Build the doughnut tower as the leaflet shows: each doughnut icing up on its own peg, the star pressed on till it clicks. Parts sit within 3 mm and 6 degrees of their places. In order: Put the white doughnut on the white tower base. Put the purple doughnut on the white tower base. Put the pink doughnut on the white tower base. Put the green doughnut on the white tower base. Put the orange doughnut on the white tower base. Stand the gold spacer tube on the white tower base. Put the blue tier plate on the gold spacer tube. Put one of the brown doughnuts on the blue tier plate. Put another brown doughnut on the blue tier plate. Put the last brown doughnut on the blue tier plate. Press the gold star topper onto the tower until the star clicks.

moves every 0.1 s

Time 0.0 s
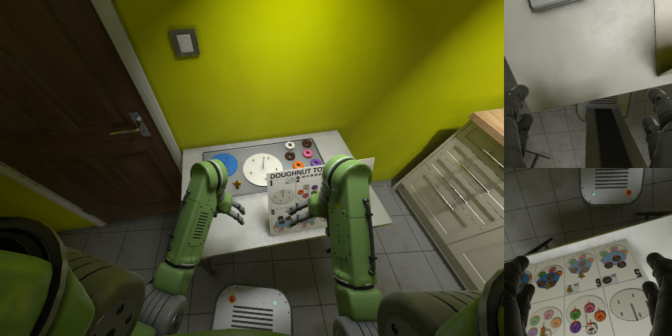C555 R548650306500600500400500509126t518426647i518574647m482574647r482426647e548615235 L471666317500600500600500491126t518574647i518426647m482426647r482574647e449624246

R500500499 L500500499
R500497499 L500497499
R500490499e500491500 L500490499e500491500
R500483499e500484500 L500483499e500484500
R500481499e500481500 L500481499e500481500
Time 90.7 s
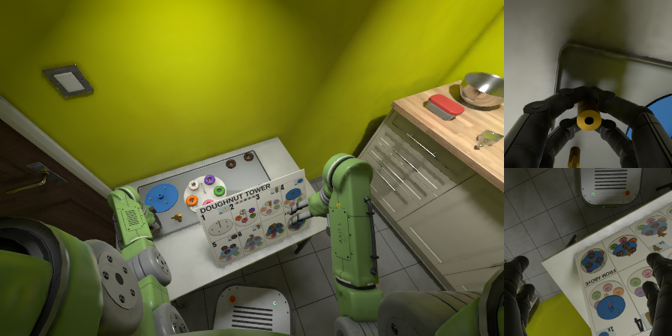C555 R548649306500600500400500509126t518426647i518574647m482574647r482426647e548613234 L394709323500600500445500584000t519505647i518495647m482495646r482506646e438623264

L500488499
L501485500
L502481503501500500500
L504479507
L508479513
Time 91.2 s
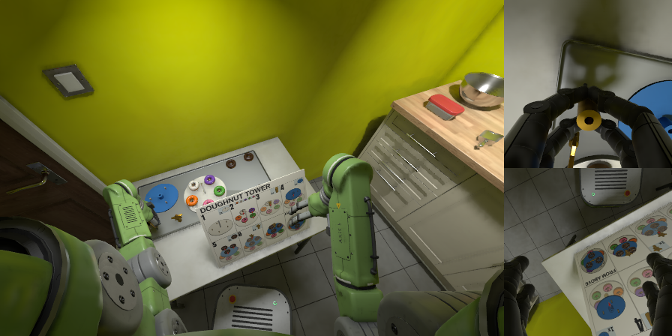C555 R548649306500600500400500509126t518426647i518574647m482574647r482426647e548613234 L395701325500600501446499584000t519505647i518494647m482495646r482506646e439621263

L510478520
L513476524
L514473526501500500500
L515473527
L516473526
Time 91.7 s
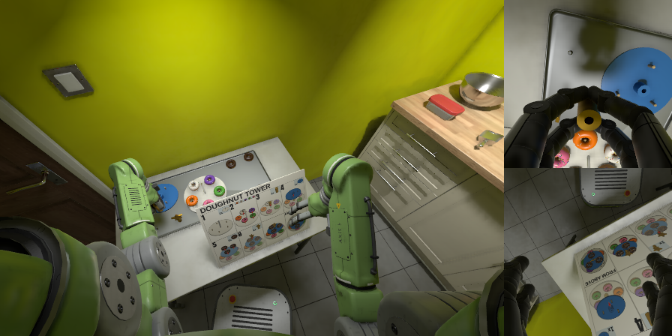C555 R548649306500600500400500509126t518426647i518574647m482574647r482426647e548613234 L402688338499600501446498584000t519505647i518494647m482495646r482506646e438617269

L518475526501500500500e500488515
L521479525
L526485523
L530490520
L534494519
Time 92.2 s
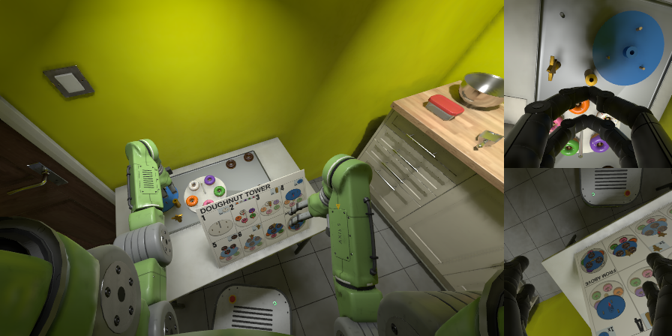C555 R548650306500600500400500509126t518426647i518574647m482574647r482426647e548613234 L414680351499600502446498584000t519504646i518496646m482496646r482504646e440614276

L536496518m500512494r500488494
L535497517
L532498516
L529498515
L527497514
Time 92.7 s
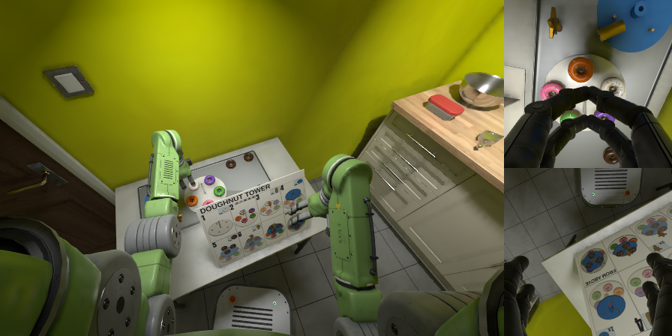C555 R548650306500600500400500509126t518426647i518574647m482574647r482426647e548613234 L431680359499600502446498584000t519504646i518496646m482496646r482504646e444613282

L524497512
L521497511
L518498509
L515500507
L509504504
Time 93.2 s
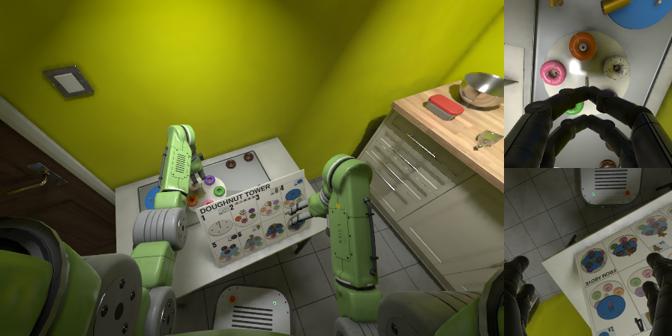C555 R548650306500600500400500509126t518426647i518574647m482574647r482426647e548613234 L441679365499600502446498584000t519504646i518496646m482496646r482504646e447613286

L504506501
L502507499
L501506499
hold
hold
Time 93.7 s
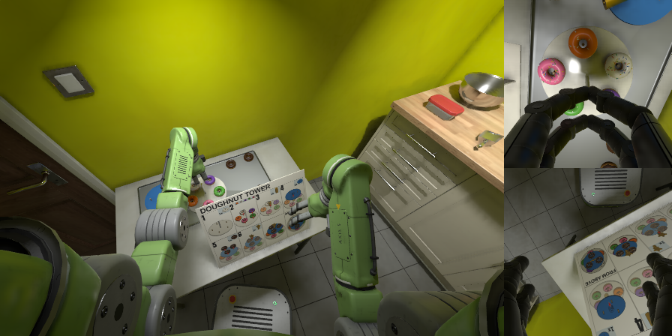C555 R548650306500600500400500509126t518426647i518574647m482574647r482426647e548613234 L442682365499600502446498584000t519504646i518496646m482496646r482504646e447614287

hold
L497499496t500494497i500510495m500509496r500491496
L493499494t500506499i500496499m500496499r500504499
L488500491t500519500i500481500m500481500r500518500
L484499489t500522501i500476501m500477501r500523501
L479499485
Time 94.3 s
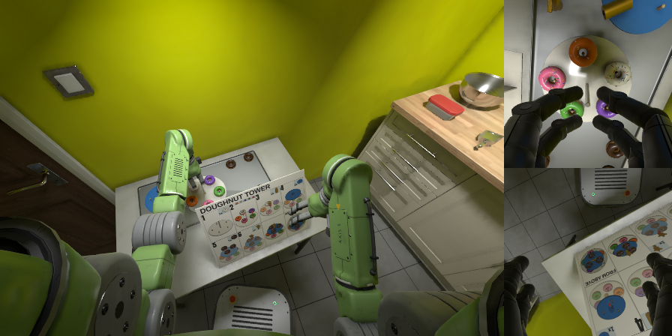C555 R548650306500600500400500509126t518426647i518574647m482574647r482426647e548613234 L437682362499600502446498584023t519521647i518482646m482482646r482518646e446615284

L476499483t500507500
L471500479499500500500
L467499477
L465499475
L463499474499500500500
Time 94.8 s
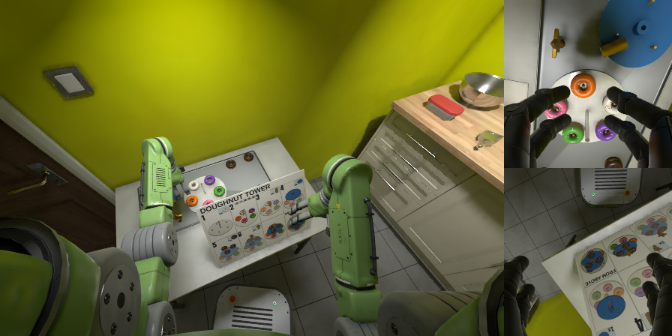C555 R548650306500600500400500509126t518426647i518574647m482574647r482426647e548613234 L422682352500600502446498584040t519528647i518472647m482473647r482528647e442615276

L463500472
L465502471
L470506471499500500500
L476509471
L481511471
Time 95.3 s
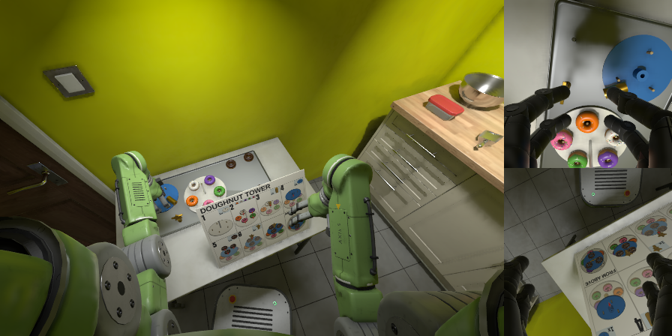C555 R548650306500600500400500509126t518426647i518574647m482574647r482426647e548613234 L405684338501600501446500584040t519528647i518472647m482473647r482528647e439616269

L484511472
L487510475
L490509479
L493510485
L495510489
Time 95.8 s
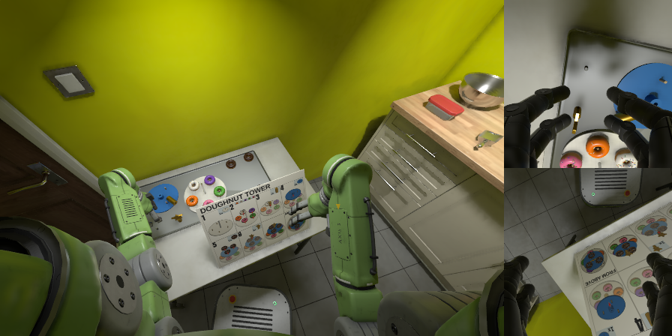C555 R548650306500600500400500509126t518426647i518574647m482574647r482426647e548613234 L398690326500600500446500584040t519528647i518472647m482473647r482528647e440619262

L497509495
L499507498
L500504499
hold
hold
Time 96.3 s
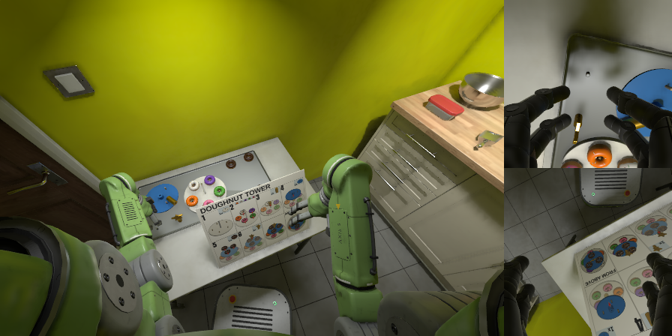C555 R548650306500600500400500509126t518426647i518574647m482574647r482426647e548613234 L397693325500600500446500584040t519528647i518472647m482473647r482528647e440620262

L501499501500497500500
L500499503501494500500
L499498506502491499500
L499498507502488499500
L498498510502485499500
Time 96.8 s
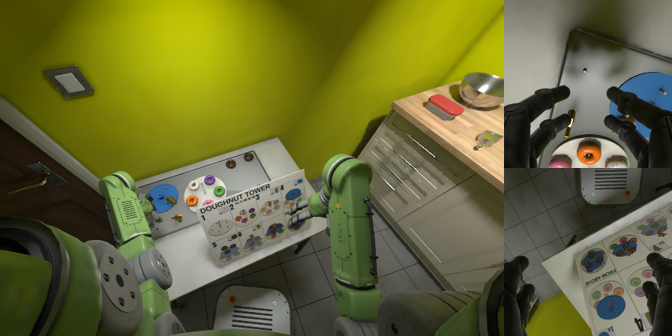C555 R548650306500600500400500509126t518426647i518574647m482574647r482426647e548613234 L397693328501600502436499577040t519528647i518472647m482473647r482528647e439620263

L498497511503483499500
L498497512503482499500
L498497512503481499500
L498497512503481498500
L498497511504482498500
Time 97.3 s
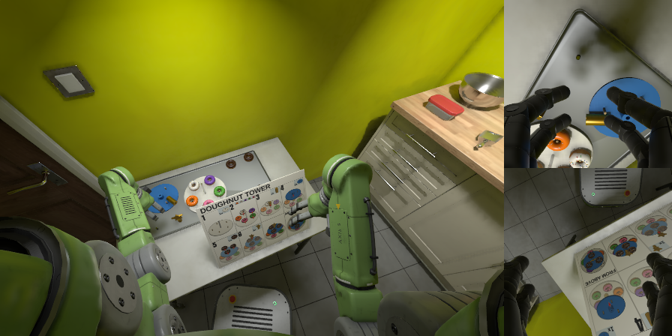C555 R548650306500600500400500509126t518426647i518574647m482574647r482426647e548613234 L396692334502600507414498552040t519528647i518472647m482473647r482528647e438622266

L498497512504482499500
L498497512503481499500t500499500i500501500r500499500
L498497512503481499500
L498497512503482499500
L499497512503482499500
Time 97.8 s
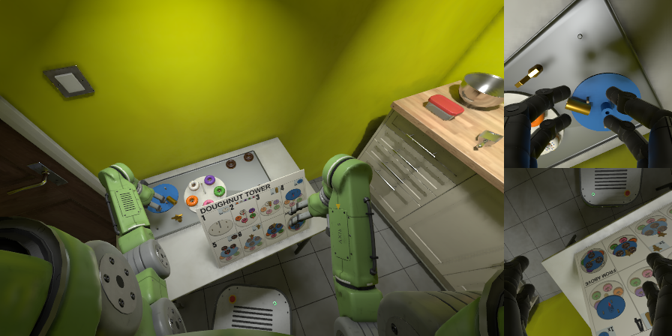C555 R548650306500600500400500509126t518426647i518574647m482574647r482426647e548613234 L394691341501599513402498521038t519527647i518473647m482473647r482527647e436623269

L499496511504482498500
L500498510504482499500
L501499510504481500500
L504502509505482501500
L505502509505482502500
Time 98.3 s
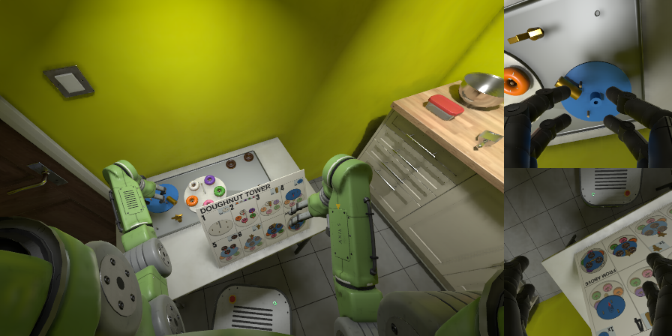C555 R548650306500600500400500509126t518426647i518574647m482574647r482426647e549613234 L394690348496598519401499488038t519527647i518473647m482473647r482527647e437625269

L507505507505482502500
L507505507506482502500
L508506507506482502500
L507505507506482503500
L507505507505482503500
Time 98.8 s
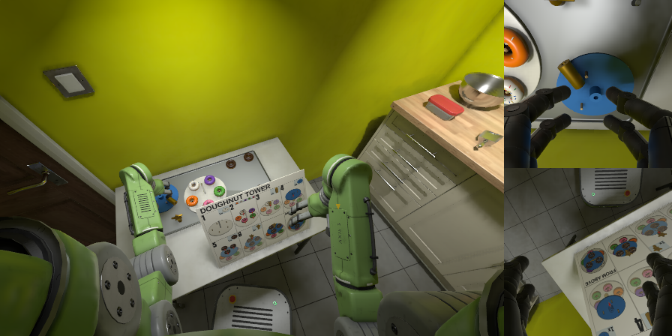C555 R548650306500600500400500509126t518426647i518574647m482574647r482426647e548613234 L398694352485596525410498456038t519527647i518473647m482473647r482527647e441629267

L507505507506482503500
L507505508506482503500
L508505507506482502500
L507505507505483502500e504501502
L506507505505485503500
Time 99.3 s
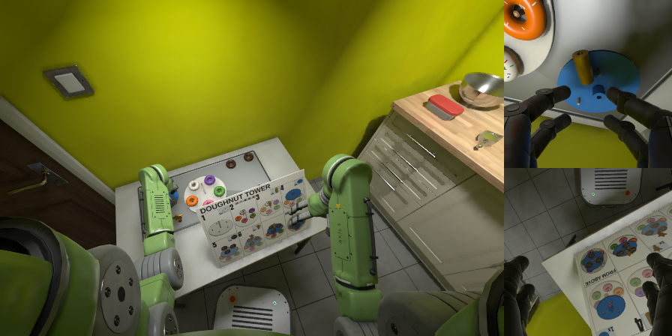C555 R548650306500600500400500509126t518426647i518574647m482574647r482426647e548614234 L401697356473592527429499430038t519527647i518473647m482473647r482527647e443631267

L503509502504487503500
L502510499503489503500
L501508499503492503500
L501506498502494502500
hold
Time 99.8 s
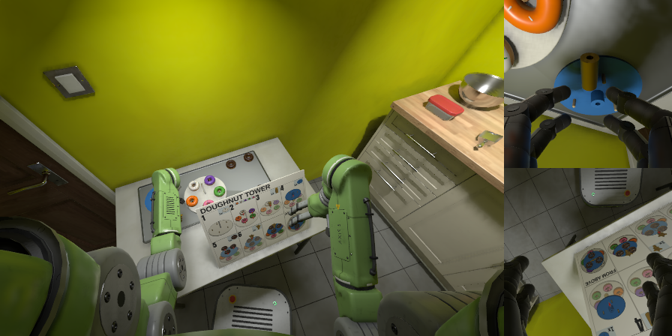C555 R548650306500600500400500509126t518426647i518574647m482574647r482426647e548614234 L401701357463589526442500418038t519527647i518473647m482473647r482527647e445633267

L500500499
hold
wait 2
L501500499
L503500499 B499502500
L504499500 B499503500
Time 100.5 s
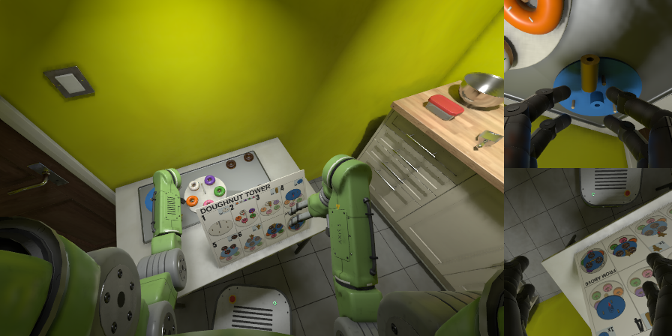C555 R548650306500600500400500509126t518426647i518574647m482574647r482426647e548614234 L402702357463589526443500418038t519527647i518473647m482473647r482527647e445633267

L505499501 B498505500
R499499498 L505499501 B498506500
L507500501 B497508500
L508499501 B497509500
L509499502 B496510500
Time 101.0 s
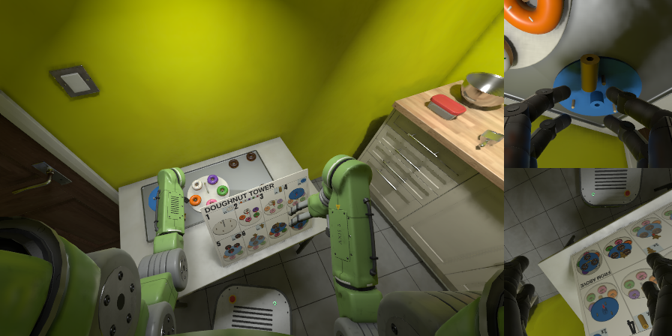C555 R548650306500600500400500509126t518426647i518574647m482574647r482426647e549614234 L405702358463589526443500418038t519527647i518473647m482473647r482527647e446633267

L510499503 B496510500
L512500503 B495511500
L514500503 B495512500
L514499503 B495514500
L514499503 B494514500
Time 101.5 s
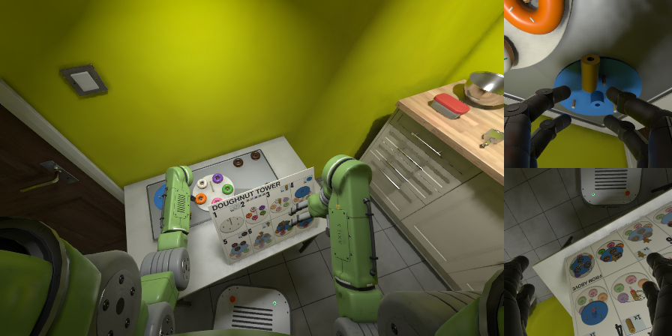C555 R548650306500600500400500509126t518426647i518574647m482574647r482426647e549614234 L412701360463589526443500418038t519527647i518473647m482473647r482527647e447633269

L514500504 B494515500
L516500504 B494516500
L516499504 B494516500
L516500504 B493516500
L517499504 B493516500
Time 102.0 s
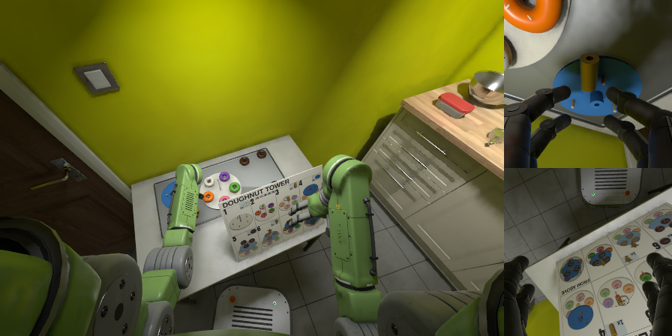C555 R548650306500600500400500509126t518426647i518574647m482574647r482426647e549614234 L420702362463589526443500418038t519527647i518473647m482473647r482527647e449633270

L517499504 B494516500
L516499504 B494516500
L517499504 B494517500
L516499504 B494516500
L516500504 B494516500
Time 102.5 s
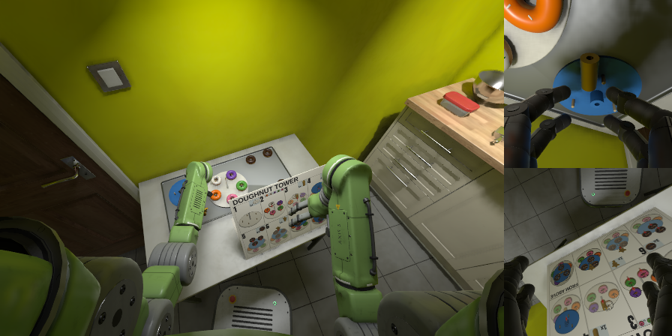C555 R548650306500600500400500509126t518426647i518574647m482574647r482426647e549614234 L429702365463589526443500418038t519527647i518473647m482473647r482527647e451633273

L515500504 B494515500
L515499503 B494515500
L514499503 B494514500
L513499503 B495513500
L512499503 B495512500
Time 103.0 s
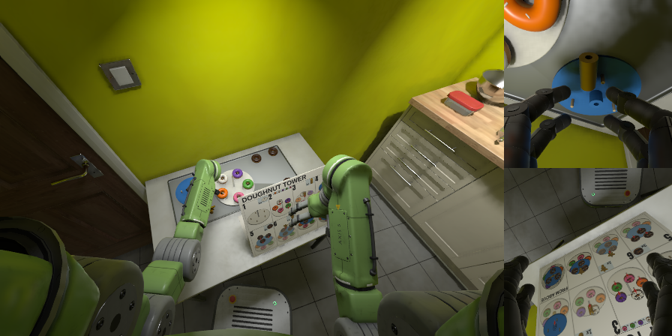C555 R548650306500600500400500509126t518426647i518574647m482574647r482426647e549614234 L436702367463589526443500418038t519527647i518473647m482473647r482527647e453632275

L512499502 B496511500
L511499502 B496510500
L510499502 B497509500
L508500502 B497507500
L506499501 B497506500
